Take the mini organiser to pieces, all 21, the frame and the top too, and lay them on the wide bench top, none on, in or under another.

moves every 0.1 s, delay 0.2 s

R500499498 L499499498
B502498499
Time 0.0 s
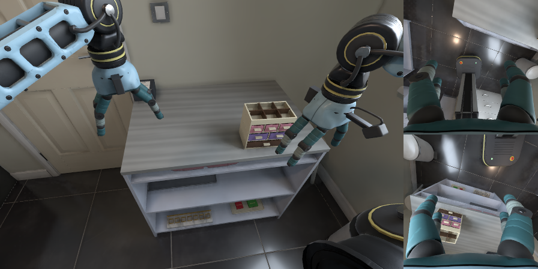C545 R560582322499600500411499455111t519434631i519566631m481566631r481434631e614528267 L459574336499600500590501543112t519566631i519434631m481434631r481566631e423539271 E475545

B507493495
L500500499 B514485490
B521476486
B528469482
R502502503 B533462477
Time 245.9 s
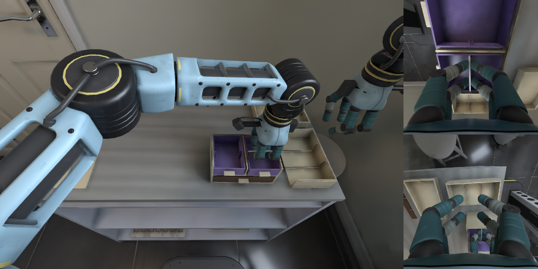C553 R580592327499600498498498400024t519480631i519520631m481520631r481480631e618552262 L536611320500600499501501600000t519504630i519492631m481492631r481505630e462545299 E500553

L498491498
L499491499
L499491499
L499492499
L499492499
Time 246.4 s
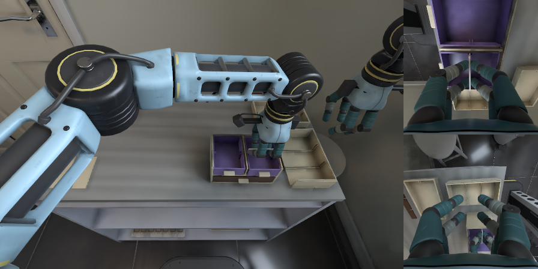C553 R580592326499600498498498400024t519480631i519520631m481520631r481480631e618552262 L536608319500600499501501600000t519505630i519492631m481492631r481505630e462544299 E500553

L499492499
L499492499
L499492499
hold
hold
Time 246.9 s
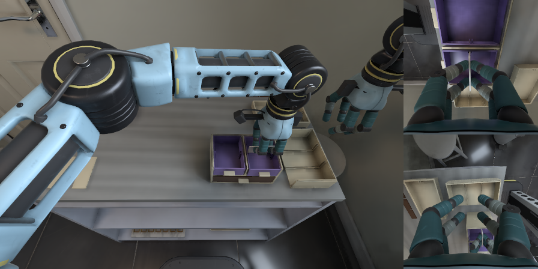C553 R580592327499600498498498400024t519480631i519520631m481520631r481480631e618552262 L536606319500600500501501600000t519504630i519492631m481492631r481505630e462543299 E500553

hold
hold
L499494499
L499489499
L497479499
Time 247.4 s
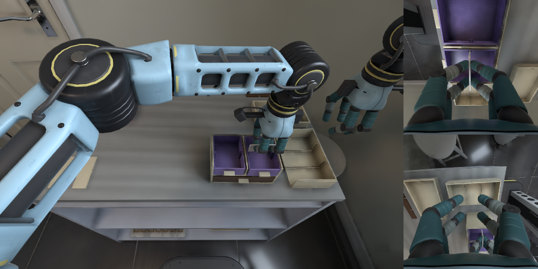C553 R580592327499600498498498400024t519480631i519520631m481520631r481480631e618552262 L536604320500600499501501600000t519504630i519492631m481492631r481505630e462542298 E500553

L493474500
L483476502
L471483504
L456492506
L444498507
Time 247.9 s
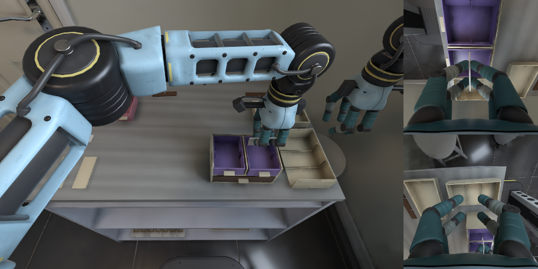C553 R580592326499600498498498400024t519480631i519520631m481520631r481480631e618552262 L533596320500600500501500600000t519504630i519492631m481492631r481505630e458538299 E500553

L435501508
L430502508
L428503509
L427503509i500519490m500518491r500485492
L427504510
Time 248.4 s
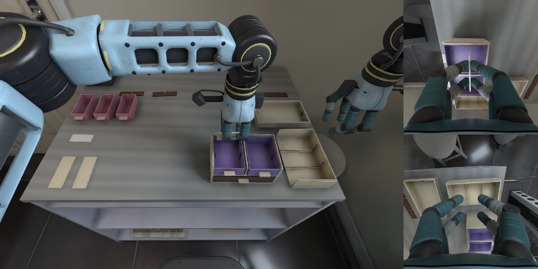C553 R580592326499600498498498400024t519480631i519520631m481520631r481480631e618552262 L512596323500600500501500600000t519504630i519492631m481492631r481505630e440537302 E500553

L428506511500500501500e441501487
L430508513504500501500
L432510513509500501500
L434512514516500501500
L435515514520500501500
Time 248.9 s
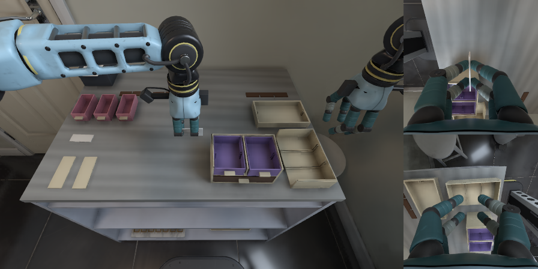C553 R580592326499600498498498400024t519480631i519520631m481520631r481480631e618552262 L485598328500600502501498600000t519504630i519492631m481492631r481505630e416537299 E500553

L435517515523499500500
L434518515524499500500
L434519516524499500500
L433520516525500501500
L433520517525500501500
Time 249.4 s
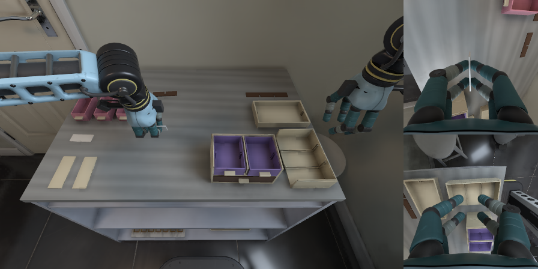C553 R580592327499600498498498400024t519480631i519520631m481520631r481480631e619552262 L460604335500596529500471596000t519504630i519492631m481492631r481505630e393540287 E500553

L434520517525500501500
L439518515524499500500
L446516513522499500500
L460512509519499500500
L472509506515500501500
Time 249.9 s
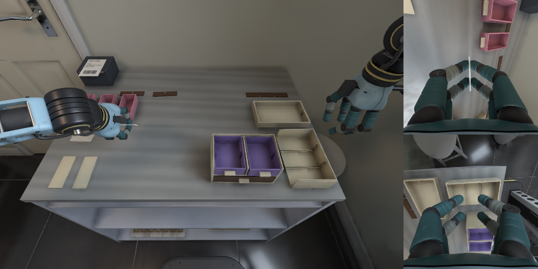C553 R580592327499600498498498400024t519480631i519520631m481520631r481480631e619552262 L434611344500580560499440580000t519504630i519492631m481493631r481505630e374550263 E500553

L480509504
L483510504505500501500
L484512504
L486515504
L488517503
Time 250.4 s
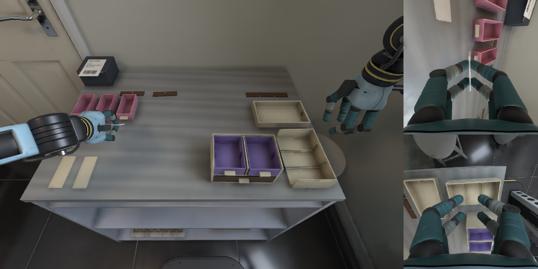C553 R580592327499600498498498400024t519480631i519520631m481520631r481480631e619552263 L425615346500572570500430572000t519504630i519492631m481493631r481505630e372554255 E500553

L491519502
L493520502e502501505
Re499501501 L495520501
L495519501e502501507
L497517500t500487493i500520489m500517491
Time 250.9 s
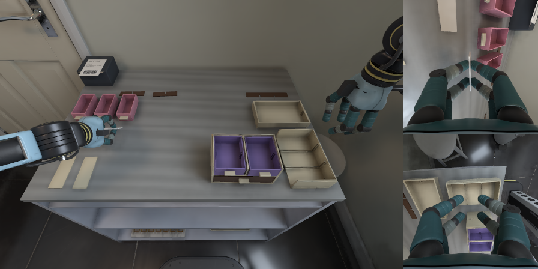C553 R580592327499600498498498400024t519480631i519520631m481520631r481480631e619552262 L421622348499571570500430571000t519504630i519492631m481493631r481505630e372555256 E500553

L497510500
hold
hold
L500500499
hold
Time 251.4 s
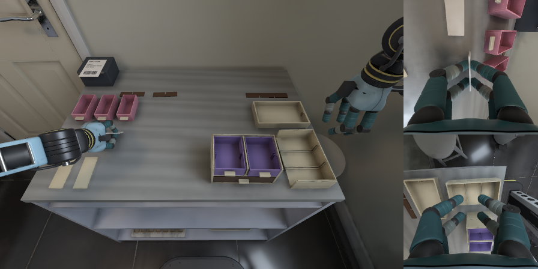C553 R580593327499600498498498400024t519480631i519520631m481520631r481480631e619553262 L420627348499571570500430571000t519504630i519492631m481493631r481505630e372556257 E500553

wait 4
L501499499
hold
hold
hold
L500498498t500490495i500515492m500513494r500489495
L500496496t500497499i500505498m500504499r500496499
L500494495t500501500i500499500m500499500r500501500
L500492494t500503500i500497500m500497500r500503500
L500492493t500505500i500495500m500495500r500505500
L500493493t500511500i500491500m500491500r500510500
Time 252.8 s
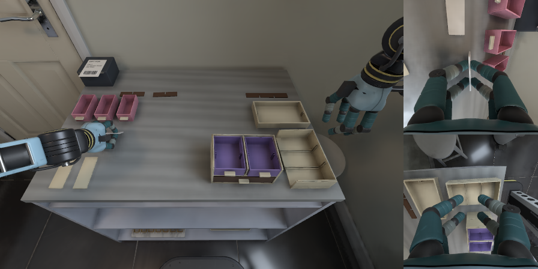C553 R580593327499600498498498400024t519480631i519520631m481520631r481480631e619553262 L420627347499571570500430571000t519505631i519490631m481492631r481506631e372556257 E500553

L500493492i500493500m500493500r500508500
L499492492i500497500m500496500
L500489488t500502500
L500486485
L500485483
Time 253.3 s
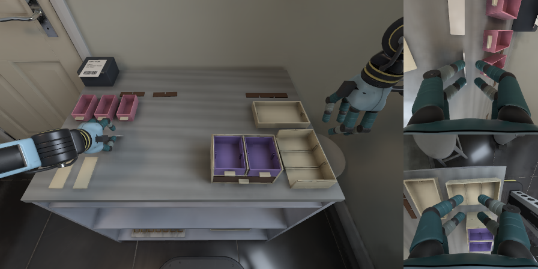C553 R580593327499600498498498400024t519480631i519520631m481520631r481480631e619553262 L420624345499571570500430571018t519516631i519482631m481483631r481515631e371556254 E500553

L500486485
L500491489
L500495494
hold
hold
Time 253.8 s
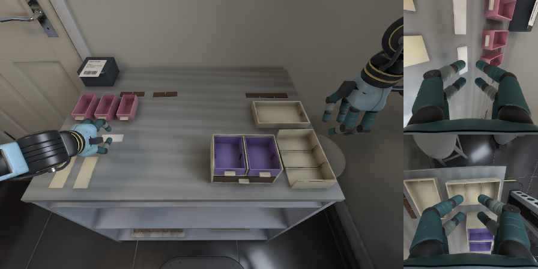C553 R580593327499600498498498400024t519480631i519520631m481520631r481480631e619553263 L420619340499571570500430571017t519516631i519483631m481483631r481516631e370555247 E500553

hold
L505498498499500499500t500509500i500492500m500492500r500509500
L510496495497500500500
L521492491493500500500
L530488487489500500500m500496500
L543483483485500500500
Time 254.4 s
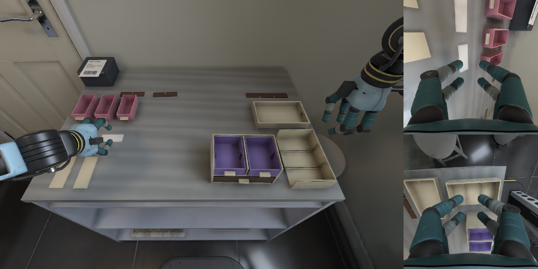C553 R580593327499600498498498400024t519480631i519520631m481520631r481480631e619553263 L423618338500573568499432573032t519524631i519477631m481477631r481524631e370555248 E500553

L553479479481501500500e515482548
Re499503501 L560477475479501500500
L563475474477501500500e530471561
L565476473476501500500
L565475473476501501500
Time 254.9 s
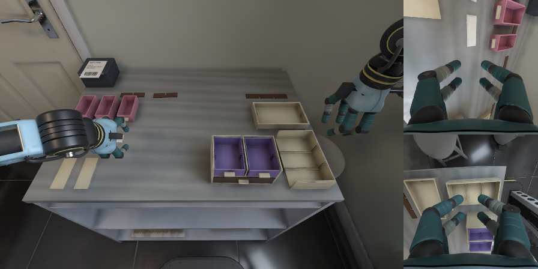C554 R584593327499600498498498400024t519480631i519520631m481520631r481480631e622552262 L443612332500585552500448585034t519525631i519475631m481475631r481525631e377551262 E500553

L564475473476501501500
L563476474476501500500
L560479476475501500500e552481543
Re500497500 L557482478475500500500
L557484479479500500500
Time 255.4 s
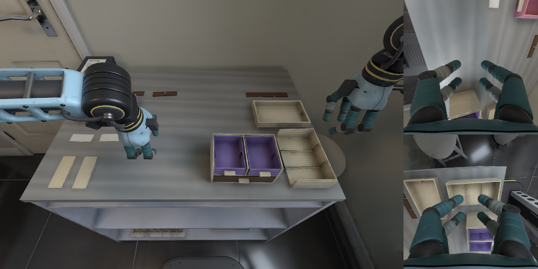C553 R580592327499600498498498400024t519480631i519520631m481520631r481480631e618553263 L464603321499597524500476597034t519525631i519475631m481475631r481525631e389540283 E500553

L559485479484500499500
L562489478
L566491479
L568495480498500499500
L567497482
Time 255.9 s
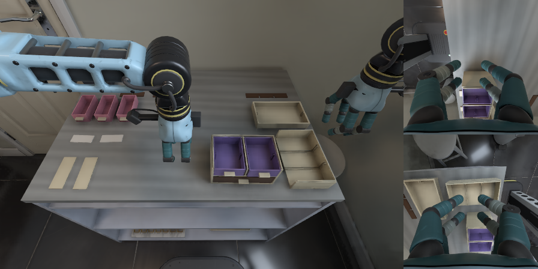C553 R580593326499600498498498400024t519480631i519520631m481520631r481480631e618554262 L489598312499600500501500600034t519525631i519475631m481475631r481525631e414535298 E500553

L560499485
L551500488
L539504491
L528509493
L517515496
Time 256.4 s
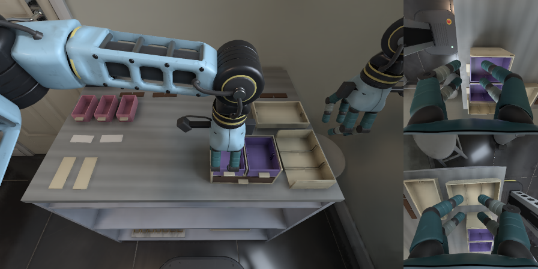C553 R580593327499600498498498400024t519480631i519520631m481520631r481480631e618554262 L510598307498600499501501600034t519525631i519475631m481475631r481525631e432535302 E500553

L510519497
L504520498
L501518498
L500512499
hold
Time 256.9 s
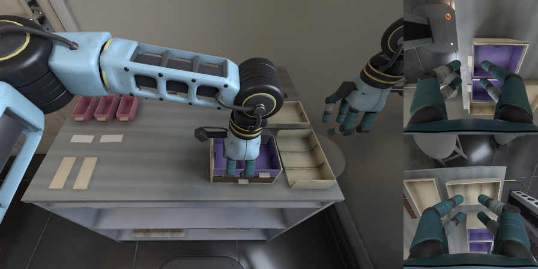C553 R580593327499600498498498400024t519480631i519520631m481520631r481480631e618554262 L516604306499600499501501600034t519525631i519475631m481475631r481525631e440537302 E500553

L499502499
hold
hold
hold
hold
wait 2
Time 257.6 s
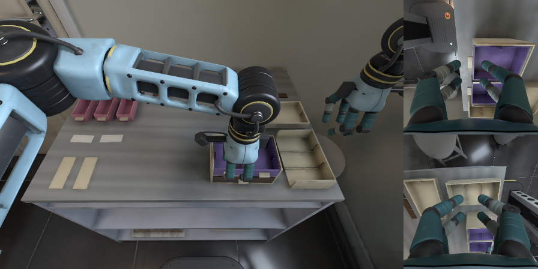C553 R580593327499600498498498400024t519480631i519520631m481520631r481480631e618554262 L516606306500600499501501600034t519525631i519475631m481475631r481525631e440539303 E500553

L498500499
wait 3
L499499499
hold
hold
L499502499
L499504499
L499506499
L499507499
L499507499
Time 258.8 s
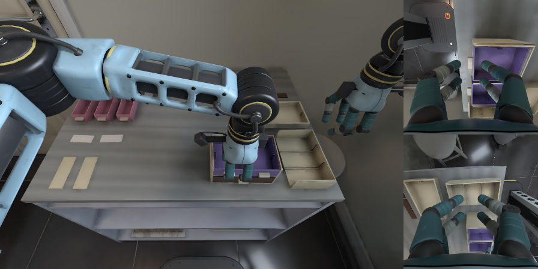C553 R580593327499600498498498400024t519480631i519520631m481520631r481480631e618554262 L516607306500600499501501600034t519525631i519475631m481475631r481525631e440539303 E500553

L499508499
L499507499
L499508499
L499507499
L499508499
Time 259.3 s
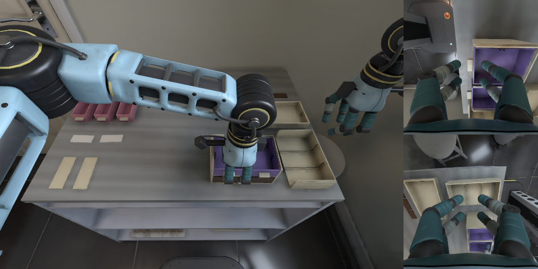C553 R580593327499600498498498400024t519480631i519520631m481520631r481480631e618554262 L516610306499600499501501600034t519525631i519475631m481475631r481525631e440540303 E500553

L500507499
L500507500
L500507500
L499508500
L499507499
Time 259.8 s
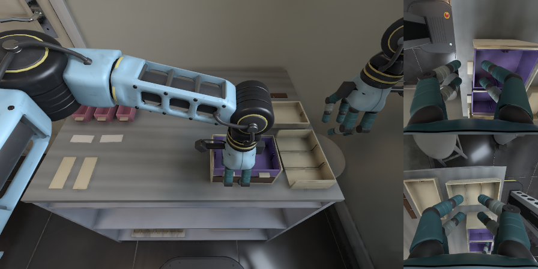C553 R580593327499600498498498400024t519480631i519520631m481520631r481480631e618554262 L516613306499600499501501600034t519525631i519475631m481475631r481525631e441542303 E500553

hold
hold
hold
hold
Lt500496500i500505500m500505500r500496500
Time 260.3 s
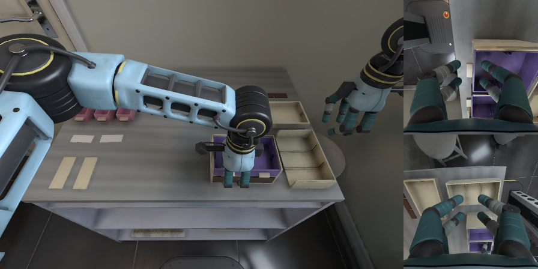C553 R580593327499600498498498400024t519480631i519520631m481520631r481480631e618554262 L516615306500600499501501600034t519525631i519475631m481475631r481525631e441543303 E500553

hold
Lt500496500m500505500r500496500
Lt500496500i500505500m500505500r500496500
Lt500496500i500505500m500505500r500496500
Lt500496500m500505500r500496500
Lt500496500i500505500m500505500r500496500
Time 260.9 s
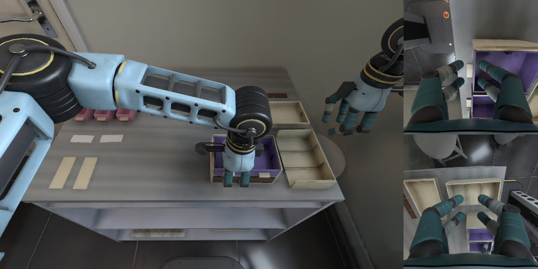C553 R580593327499600498498498400024t519480631i519520631m481520631r481480631e618554262 L516615306500600499501501600023t519520631i519481631m481481631r481521631e441543303 E500553

Lt500496500i500505500m500505500r500496500
Lt500496500i500505500m500505500r500496500
Lt500496500i500505500m500505500r500496500
Lt500498500i500499500m500505500r500496500
Lt500501500m500505500r500496500
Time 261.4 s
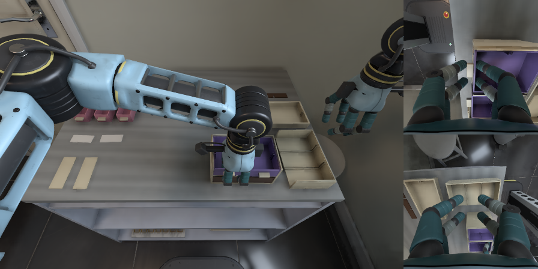C553 R580593327499600498498498400024t519480631i519520631m481520631r481480631e618554262 L516615306500600499501501600012t519515631i519486631m481488631r481515631e441543303 E500553

Lm500505500r500501500
Lt500498499i500505498m500503499r500498499
Lt500492497i500514495m500510495r500489495
Lt500486494i500522490m500516490r500481491
Lt500485494i500524489m500518489r500478490
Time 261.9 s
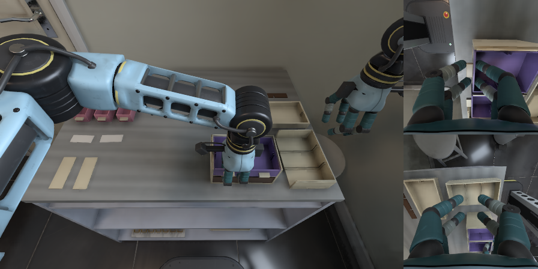C553 R580593326499600498498498400024t519480631i519520631m481520631r481480631e618554262 L516615306500600499501501600011t519513630i519486631m481495630r481513631e441543303 E500553

Lt500487494i500524488m500515491
Lr500480490
L499499499
L499497499
L499494498
L499492498
L499492498
L499492499
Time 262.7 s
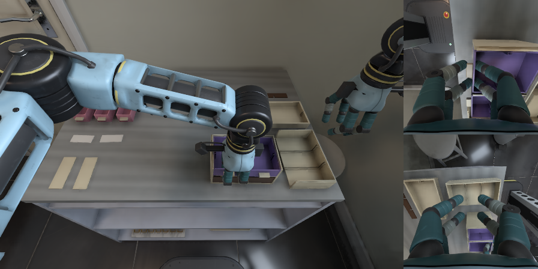C553 R580593327499600498498498400024t519480631i519520631m481520631r481480631e618554262 L516615306499600499500501600009t519512630i519487631m481498629r481511630e441542303 E500553

L499492499
L499491499
L499491498
L499491498
L499493499
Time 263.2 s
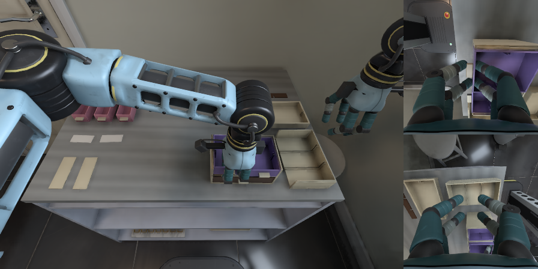C553 R580593327499600498498498400024t519480631i519520631m481520631r481480631e618554262 L516612305499600499500501600009t519512630i519487631m481498629r481511630e440541303 E500553

L499495499
hold
hold
hold
L499494499
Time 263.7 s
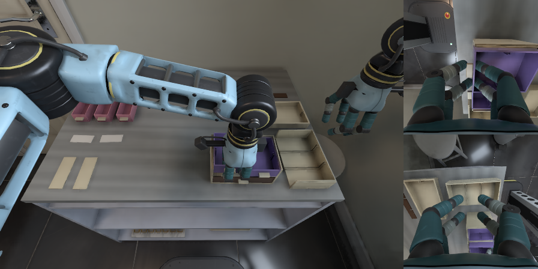C553 R580593327499600498498498400024t519480631i519520631m481520631r481480631e618554262 L516610305500600499500501600009t519512630i519487631m481498629r481511630e440540303 E500553

L499489499
L499483499t500488495m500514492
L499479499
L499476499
L498475499
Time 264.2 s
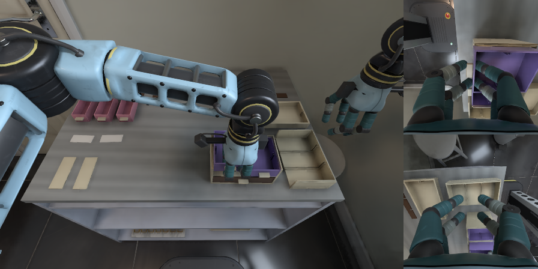C553 R580593326499600498498498400024t519480631i519520631m481520631r481480631e618554262 L516607305500600499500501600009t519512630i519487631m481498629r481511630e440539303 E500553

L493479501
L487483503
L476490506
L465496509
L455500511
